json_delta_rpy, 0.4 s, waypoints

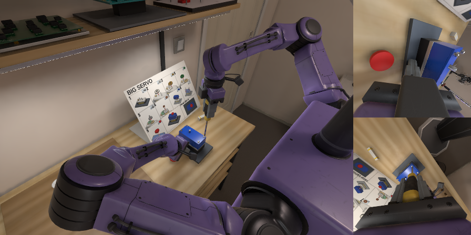R 385 -31 1105, 0 0 -100, -89 45 0, 30. L 418 46 889, 7 -63 -77, 8 -77 64, 0. Base. Camera 108 388 1523, 54 -49 -68, -67 -75 1

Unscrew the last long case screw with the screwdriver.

{"right": {"position": {"x": 0.9, "y": -2.6, "z": 0.0}, "rotation": {"roll": 0.0, "pitch": -0.1, "yaw": -61.9}, "grip": 0.22}, "left": {"position": {"x": 0.2, "y": -0.1, "z": -4.1}, "rotation": {"roll": 0.3, "pitch": 0.2, "yaw": -0.1}}, "base": {"forward": 0.0, "left": 0.1, "turn_left": 0.0}}
